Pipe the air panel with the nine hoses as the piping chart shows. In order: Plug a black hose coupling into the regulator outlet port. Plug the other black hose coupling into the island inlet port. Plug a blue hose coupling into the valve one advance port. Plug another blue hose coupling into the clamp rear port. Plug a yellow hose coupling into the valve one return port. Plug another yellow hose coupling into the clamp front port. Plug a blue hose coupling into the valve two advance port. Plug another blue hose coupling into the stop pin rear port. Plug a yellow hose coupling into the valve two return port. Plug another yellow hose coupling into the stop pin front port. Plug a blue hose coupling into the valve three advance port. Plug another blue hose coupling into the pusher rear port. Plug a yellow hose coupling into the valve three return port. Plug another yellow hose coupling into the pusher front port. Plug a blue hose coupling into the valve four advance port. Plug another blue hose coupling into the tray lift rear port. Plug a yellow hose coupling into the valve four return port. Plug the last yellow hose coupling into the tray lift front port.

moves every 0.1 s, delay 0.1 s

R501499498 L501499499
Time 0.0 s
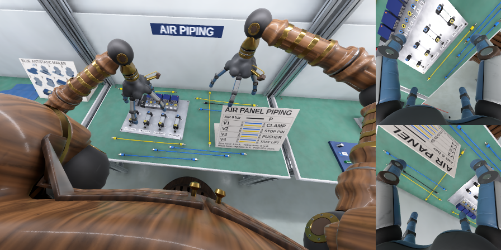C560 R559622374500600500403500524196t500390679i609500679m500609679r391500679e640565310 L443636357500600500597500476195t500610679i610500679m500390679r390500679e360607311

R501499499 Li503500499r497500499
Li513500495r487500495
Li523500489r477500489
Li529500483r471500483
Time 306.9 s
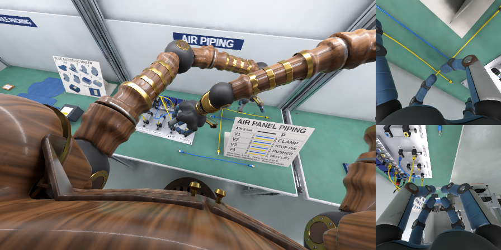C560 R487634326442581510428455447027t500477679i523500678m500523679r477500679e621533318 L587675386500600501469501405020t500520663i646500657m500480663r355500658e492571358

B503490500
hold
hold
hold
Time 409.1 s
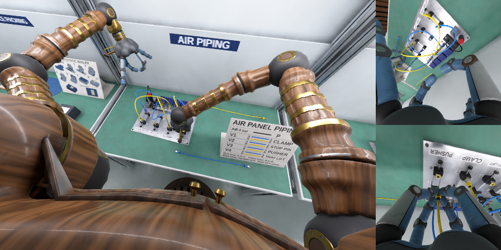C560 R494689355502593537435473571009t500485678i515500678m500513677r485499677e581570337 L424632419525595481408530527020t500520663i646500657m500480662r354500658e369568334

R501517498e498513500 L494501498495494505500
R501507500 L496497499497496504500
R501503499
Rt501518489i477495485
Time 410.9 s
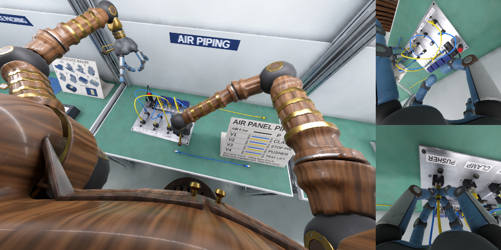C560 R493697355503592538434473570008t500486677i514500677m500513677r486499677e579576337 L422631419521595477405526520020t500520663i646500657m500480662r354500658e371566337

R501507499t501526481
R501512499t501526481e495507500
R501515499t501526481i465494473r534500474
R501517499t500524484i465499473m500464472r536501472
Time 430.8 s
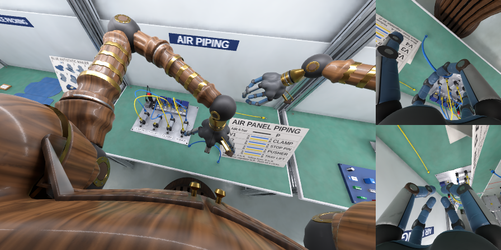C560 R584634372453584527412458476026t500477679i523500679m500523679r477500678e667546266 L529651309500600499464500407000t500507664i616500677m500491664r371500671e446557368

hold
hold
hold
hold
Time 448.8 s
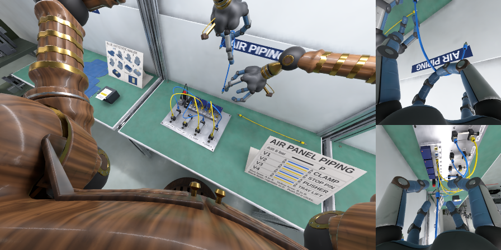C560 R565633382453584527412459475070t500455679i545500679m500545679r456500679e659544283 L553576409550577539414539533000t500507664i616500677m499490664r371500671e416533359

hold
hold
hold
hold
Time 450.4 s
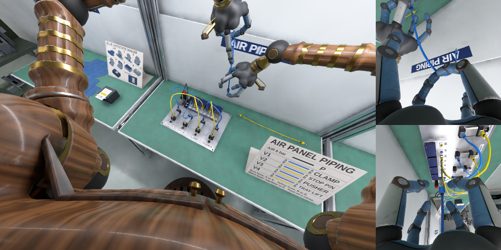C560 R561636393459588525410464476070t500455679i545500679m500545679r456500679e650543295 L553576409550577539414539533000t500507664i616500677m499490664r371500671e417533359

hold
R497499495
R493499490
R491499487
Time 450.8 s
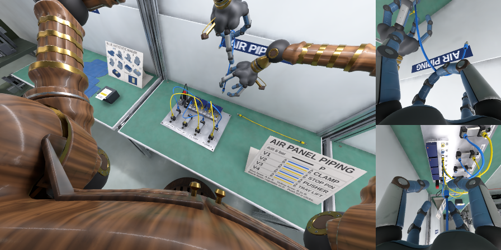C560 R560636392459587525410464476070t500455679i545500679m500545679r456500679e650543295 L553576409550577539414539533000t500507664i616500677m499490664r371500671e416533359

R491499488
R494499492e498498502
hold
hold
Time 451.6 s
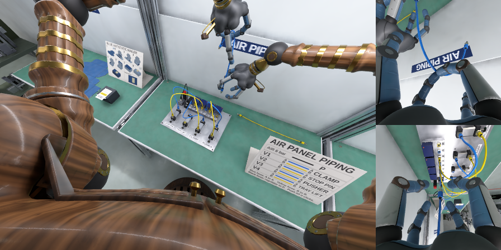C560 R558636389459587525410464476070t500455679i545500679m500545679r456500679e650541295 L553576409550577539414539533000t500507664i616500677m499490664r371500671e416533359

hold
hold
hold
R495500499501500502500t500502500i498500500m500498500r503500500
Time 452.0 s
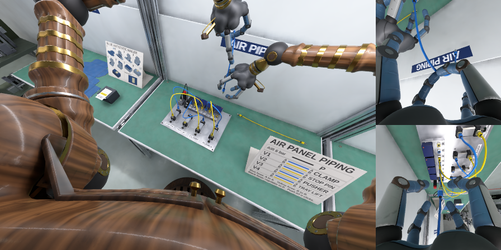C560 R558636389459587525410464476070t500455679i545500679m500545679r456500679e650541295 L553576409550577539414539533000t500507664i616500677m499490664r371500671e417533359

R490502499502500504500t500505500i495500500m500495500r506500500
R489505501
R490507503t500505500i495500500m500495500r505500499
Rt500501500i499500500m500498500
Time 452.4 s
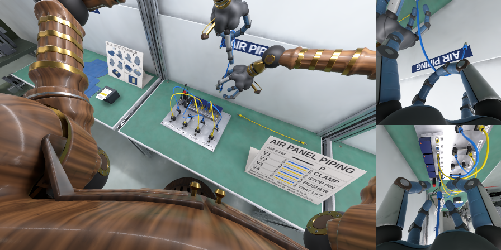C560 R553638390455585527411461475060t500461679i540500679m500540679r461500679e650545296 L553576409550577539414539533000t500507664i616500677m499490664r371500671e416533359

Rt500506498i490500497m500490497r511500496
R499499499t500502500i498500500m500498500r501500500
Rt500504499i494500498m500494498r505500498
Rt500509497i488500495m500487495r511500496
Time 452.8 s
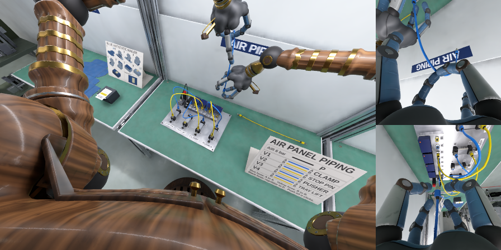C560 R553639390455585527411461475051t500464678i535500678m500535678r466500677e649545297 L553576409550577539414539533000t500507664i616500677m499490664r371500671e416533359

Rt500501501i499500501m500499501r500500501
Rt500504502i497500503m500497503r503500503
Rt500507503i496500504m500495504r505500504
Rt500511500i490500501m500490501r509500501
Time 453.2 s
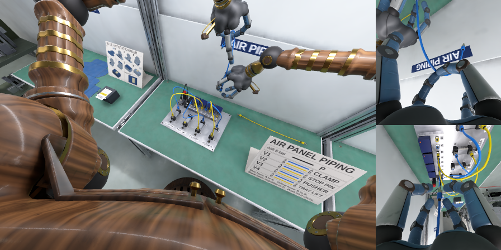C560 R553639391455585527411461475038t500471679i529500679m500529679r472500679e649545296 L553576409550577539414539533000t500507664i616500677m499490664r371500671e417533359

Rt500513500i487500500m500487500r513500500
Rt500509499i490500499m500491499
Rt500505498i492500496m500491496r509500496
Rt500502499i497500499m500496499r503500499
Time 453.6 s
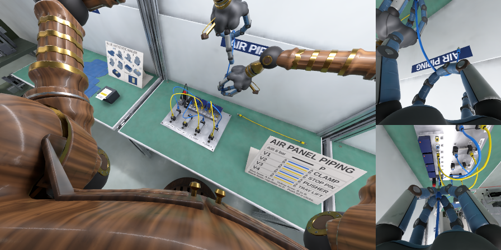C560 R553639391455585527411461475014t500483679i517500679m500517679r484500679e649545297 L553576409550577539414539533000t500507664i616500677m499490664r371500671e417533359

Rt500503499i495500498m500495498r505500498
Rt500510495i486500493m499487493r514500493
Rt500517490i477500486m499477485r524500485
Rt500518489i476499484m499476484r525500484
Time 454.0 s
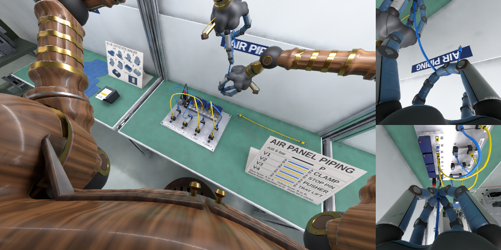C560 R553639391455585527411461475010t500485678i515500678m500514678r486499678e649545297 L553576409550577539414539533000t500507664i616500677m499490664r371500671e417533359

hold
Rt500516490r523501485
Ri477498485
Rm499477486
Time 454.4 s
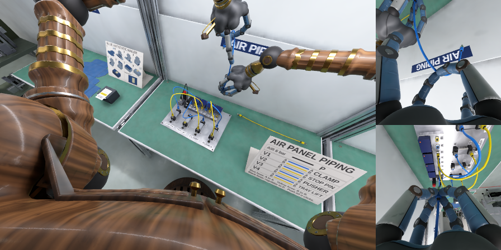C560 R553639391456585527411461475009t500485678i515501677m501514677r486499678e649545297 L553576409550577539414539533000t500507664i616500677m499490664r371500671e417533359

hold
hold
hold
hold
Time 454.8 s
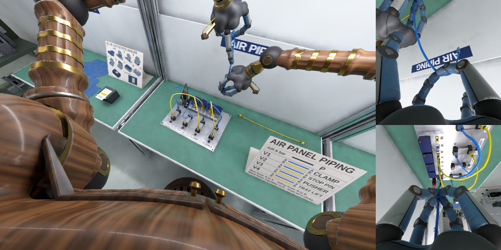C560 R553639391456585527411461475009t500485678i515500677m501514678r486499678e649545297 L553576409550577539414539533000t500507664i616500677m499490664r371500671e417533359

hold
hold
hold
Ri477497486m499478486r523502486
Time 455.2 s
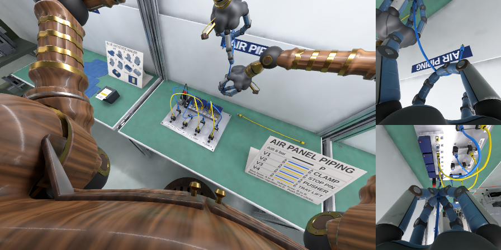C560 R553639391456585527411461475009t500485678i515500677m501514678r486499678e649545297 L553576409550577539414539533000t500507664i616500677m499490664r371500671e417533359

hold
hold
hold
hold
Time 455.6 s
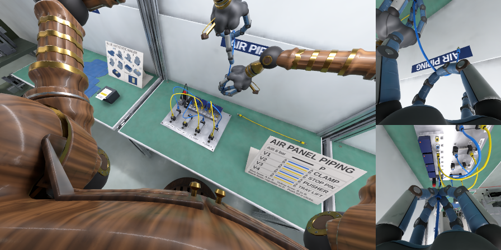C560 R553639391456585527411461475009t500485678i515500678m501514678r486499678e649545297 L553576409550577539414539533000t500507664i616500677m499490664r371500671e417533359

Rt500517490i476496485m498478486
hold
R499504499500501500500 L498505499501503500500
R499511500499503499500e494502508 L497513501502507499500
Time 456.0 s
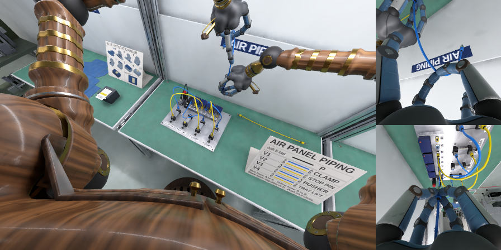C560 R553640391456586527411461476009t500485678i515500678m501514678r486499678e649545297 L553577409551577539415539535000t500507664i616500677m499490664r371500671e416534359

R498518501498505498500e489499513 L497522503504511498500
R497523503498506496500 L496529505506514497500
R498526503498506496500 L495533505506516497500e484538502
R498527502498506496500 L495533505506517497500e486540501
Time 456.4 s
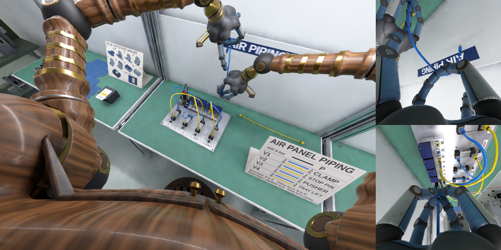C560 R553650392462588527408465484009t500485678i515500678m501514678r486499678e645544302 L552589411560573533425538554000t500507664i616500677m499490664r371500671e410548360

R498527502498506496500 L496533504506517497500e490542501
R499527502498507496500e490505512 L496534504506516497500e492541500
R499527501498507496500t500517489i476495484r522503485e484509517 L496534504506516497500
R498527500498506496500e483509517 L496534503506516498500
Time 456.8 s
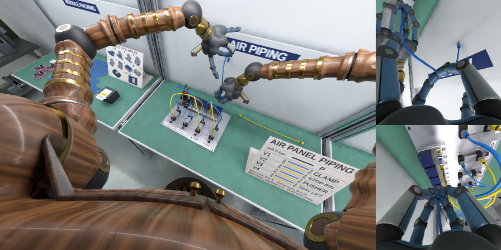C560 R553663393469591528405469495009t500485678i515500678m501514678r486499678e638546309 L551604413570568523443534575000t500507664i616500677m499490665r371500671e405565359

R497526500499505496500e484511516 L496533503506516498500
R497527499499504497500e487515514 L496533502506516497500
R498527498499504497500e488517513 L495534501506517497500
R498527497499503498500e489517511 L495534500506517497500
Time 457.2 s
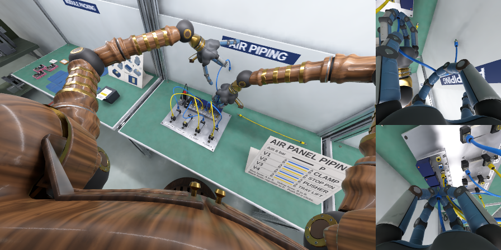C560 R552676393476593527403474502009t500485678i515500678m501514678r487500677e633551314 L549620414577564510465528589000t500507663i616500677m499490665r371500671e404583357

R497526495500502499500 L496533498506516498500
R497525495500502499500t500516490i476500484m499476484r523500484 L496531497506515498500
R498523495500501499500 L497528497506514498500t500482483
R498521494e494516506 L497525497505512498500e512522497
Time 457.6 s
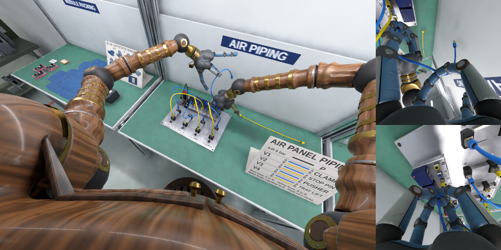C560 R551687392477594527403475504009t500485678i515500678m501514677r487499677e630558317 L548633414580560497488521597000t500507663i616500677m499490665r371500671e407598354

R499516495 L498520498504510499500
R499511497 L498515499503507499500
R499508498 L499510498502505500500
R500505499e501514499 L499506499501503500500e507501502
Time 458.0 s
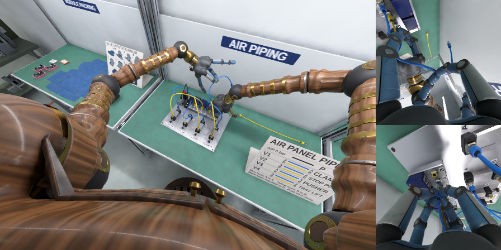C560 R550693391478594527403476504009t500485678i515500678m501514677r487499677e629562318 L547641413580560490500516599000t500507663i616500677m499490665r371500671e410603353

R500502498e503513498 L500503499501502500500e507502502
hold
hold
hold
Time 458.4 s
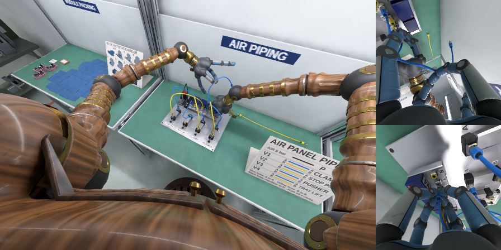C560 R550694391478594527403476504009t500485678i515500678m501514677r487499677e630565317 L547642413579560489502516599000t500507663i616500677m499490665r371500671e410604353

R500499499
hold
hold
R501499498 L501499498
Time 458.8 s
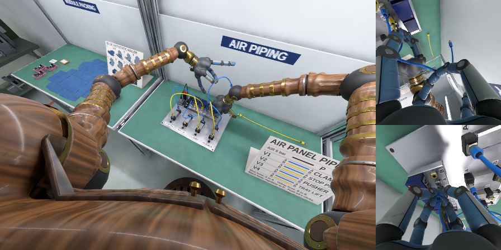C560 R550694391478594527403476504009t500485678i515500678m501514677r487499677e630565317 L547642413579560489502516599000t500507663i616500677m499490665r371500671e410604354

hold
L501499498
hold
hold
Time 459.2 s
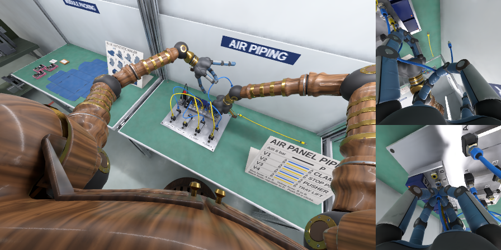C560 R551694391478594527403476504009t500485678i515500678m501514677r487499677e630565317 L547642413579560489502516599000t500507663i616500677m499490665r371500671e411604354

hold
hold
hold
hold
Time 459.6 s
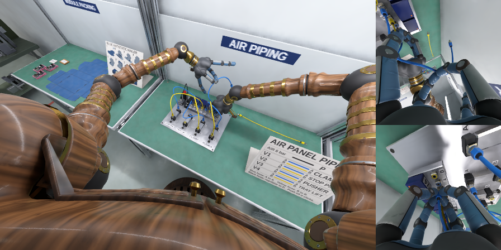C560 R551694391478594527403476504009t500485678i515500678m501514677r487499677e630565317 L547642413579560489502516599000t500507663i616500677m499490665r371500671e411604354

R500502499498500501500t500520487i470500479m499471480r529501480
R500506500497500501500t500521486i469500478m499469478r530501478
R500507500498500501500
R500506499t500521486
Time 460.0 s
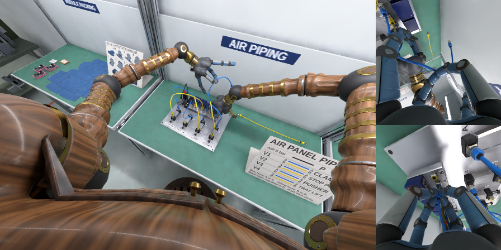C560 R551696391477594525403475505009t500485678i515501678m501514677r487499677e629567318 L547642413579560489502516599000t500507663i616500677m499490665r371500671e411604354

R500505498
R500505498i468499477r531501478
hold
Rt500521486m499468477r531501477
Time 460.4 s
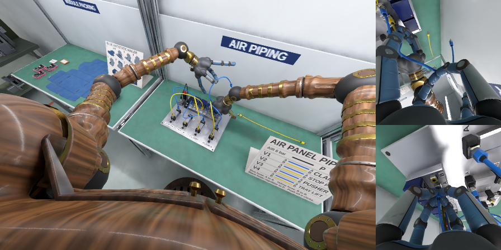C560 R551698391476594525403474505009t500486677i515501678m501514677r487499677e629569318 L547642413579560489502516599000t500507663i616500677m499490665r371500671e411604354

hold
hold
hold
hold
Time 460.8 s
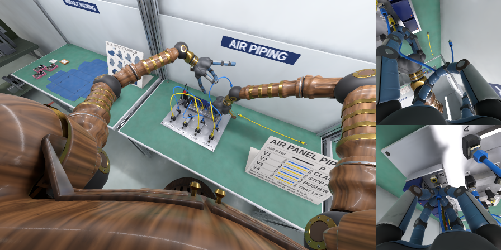C560 R551698391476594525403474505009t500486677i515501678m501514677r487499677e629569318 L547642413579560489502516599000t500507663i616500677m499490665r371500671e411604354

hold
hold
R500506499t500523484i465499474m498466474r534501475
R500511499t500525483i464499472m498464472r535501473
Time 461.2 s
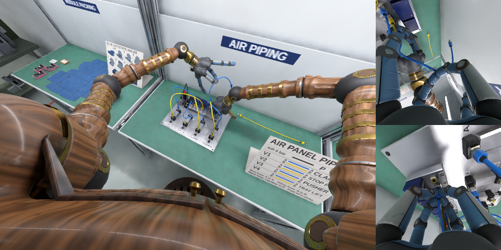C560 R551699391476594525403474505009t500486677i515501678m501514677r487499677e629569318 L547642413579560489502516599000t500507663i616500677m499490665r371500671e411604354

R500515498i463499472r536501472
R500518498i464498472m499463471
R500515498e499518499
R500512498
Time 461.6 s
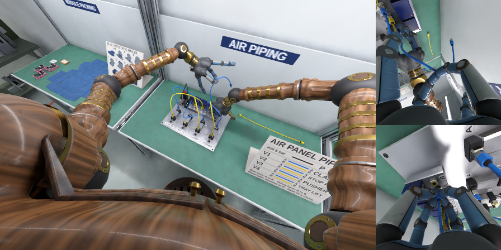C560 R551701392476594525404474505008t500487677i514502677m501514677r487500677e630572318 L547642414579560489502515599000t500507663i616500677m499490665r371500671e411604355

R500507498e501512498
R499502498e502511497
R499502498
R499502498
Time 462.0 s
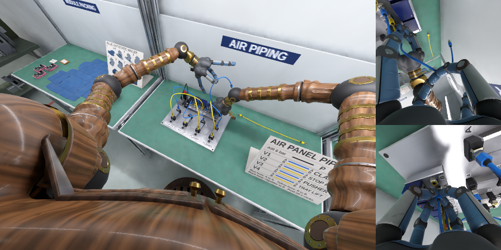C560 R551701391477594524403475505008t500487677i514502677m502514677r487499677e631574316 L547642414579560489502516599000t500507663i616500677m499490665r371500671e411604354

hold
hold
hold
hold
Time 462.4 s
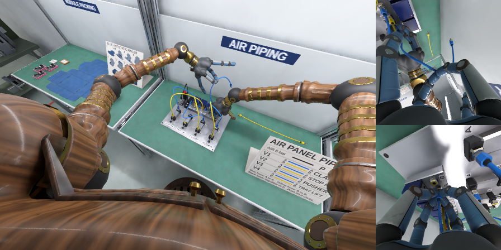C560 R551701391477594525403475505008t500487677i514502677m502514677r487499677e631574316 L547642413579560489502516599000t500507663i616500677m499490665r371500671e411604354

hold
hold
hold
hold
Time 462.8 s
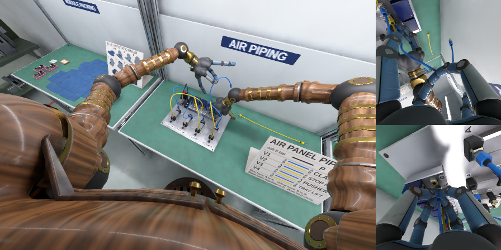C560 R551701391477594525403475505008t500487677i514502677m502514677r487499677e631574316 L547642413579560489502516599000t500507663i616500677m499490665r371500671e411604354

hold
hold
hold
hold
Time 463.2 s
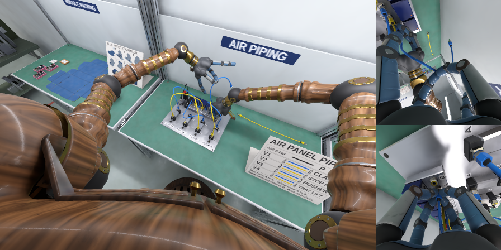C560 R551701391477594525403475505008t500487677i514502677m502514677r487499677e631574316 L547642413579560489502516599000t500507663i616500677m499490665r371500671e411604354

hold
hold
hold
Rt500524483i464498473m498464472
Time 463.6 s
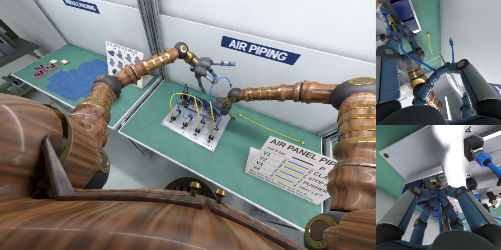C560 R551701391477594525403475505008t500487677i514502677m502514677r487499677e631574316 L547642413579560489502516599000t500507663i616500677m499490665r371500671e411604354

Rt500513492i480499488m499480488r520500488
Rt500500501i499500500m500499500r501500500
Rt500499500i501500500m500501500r499500500
Rt500499499i501500499m500501499r499500499
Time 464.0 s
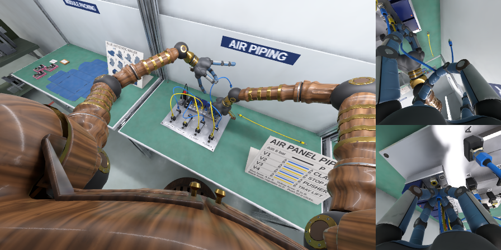C560 R551701391477594525403475505011t500485678i516502678m502516679r485499678e631574316 L547642413579560489502516599000t500507663i616500677m499490665r371500671e411604354

Rt500498499i501500499m500501499r499500499
R499501499t500497499i502499499m500502499r498500499
Ri502499500
Ri502499500
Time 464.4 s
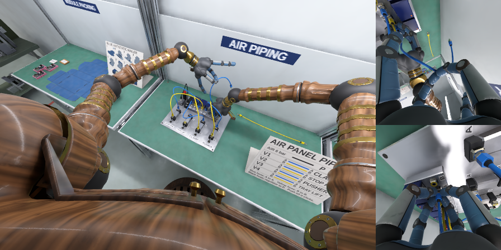C560 R551701391476594524403475505016t500482676i518502677m502518677r483499677e631575316 L547642413579560489502516599000t500507663i616500677m499490665r371500671e411604353

Rt500500501
Rt500499502i501499501m499502501r497500501
R501496498t500498502i502499502m499503501r496501502
R501491497t500497501
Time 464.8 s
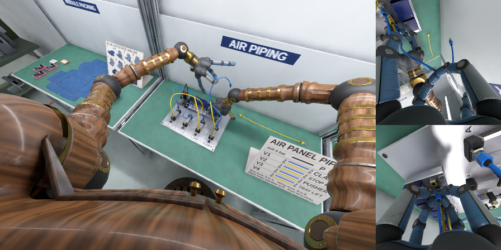C560 R551701391476594524403474505019t500481678i520501678m501520678r481499678e631575316 L547642413579560489502516599000t500507663i616500677m499490665r371500671e411604354

R504486495i502499501m499502501
R510482494
R514482493r499500500
R514487494e509491493
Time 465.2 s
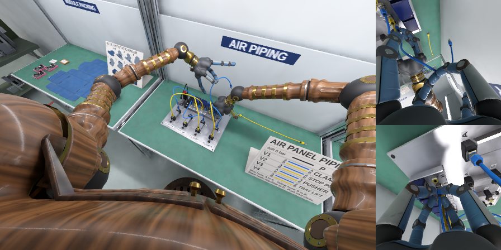C560 R554694389477594525403475505026t500479678i521500679m501524680r479500679e635570313 L547642413579560489502516599000t500507663i616500677m499490665r371500671e411604354

R511493496e505495496
Rm499496498
hold
Rm498494497
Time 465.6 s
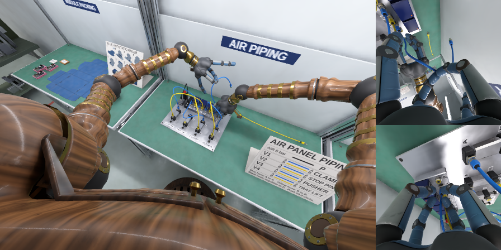C560 R557692388476594524403474505027t500479678i522500679m501525680r479500679e637567312 L547642413579560489502516599000t500507663i616500677m499490665r371500671e411604354

Rm498494497
R506498499500499500500t500494500i506500500m498500497r494500500 L501499498500501500500
R516497498501498499500t500488500i512500500m498507497r488500500 L501498497501503499500
R529495498501498498500t500484500i516500500m498515497r484500500 L502497496502505498500
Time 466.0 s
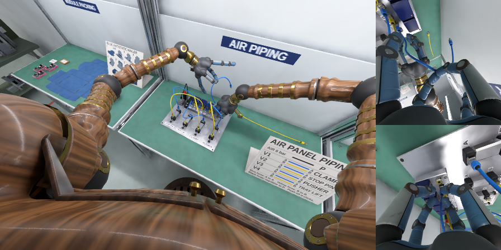C560 R559692388476594524403475504030t500476678i524500679m501525678r476500678e638567311 L547642413579560488504516599000t500507663i616500677m499490665r371500671e411604354

R540494497501497497500m500514500e514494487 L503496494503507498500
R546493497501495497500m501509502e516492485 L504496493503508499500
R547493497501495497500e517495482 L504496494503508499500
R544492498501495497500e516496482 L503496494503508498500
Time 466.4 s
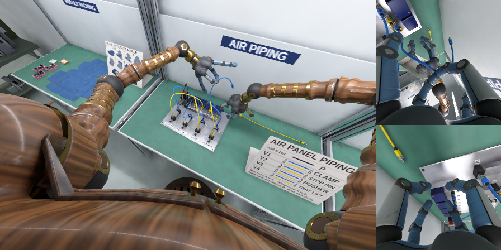C560 R579689388479595525402479497058t500462678i538500679m500539678r462500678e647562302 L549640411579558481516511598000t500507663i616500677m499490665r371500671e414604355

R539488500501495497500e512496486 L503497494503508498500
R530480503501494496500e507490491 L502496495503508498500
R519471506502493495500e502483496 L502497496502506499500
R509463510502492494500 L501498497501503499500
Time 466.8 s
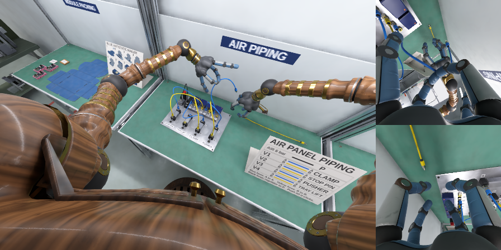C560 R593681390482595525402485487058t500462678i538500679m500539679r462500678e651556297 L550639409578557474527506596000t500507663i616500677m499490665r371500671e417604356

R501457513502492493500
R497455514502492494500e490476508 L498499499
R496454514502491494500e489475508 L498499499500500500500
R497458512501492494500e490481507 L499499499
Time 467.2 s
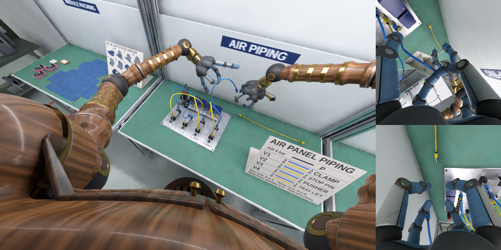C560 R593662396488596527404495474058t500462678i538500679m500539679r462500678e648544298 L550639408578557474528506596000t500507663i616500677m499490665r371500671e418605356

R498468509501494496500e493489505
R499481506501496498500e495494504
R500492502
hold
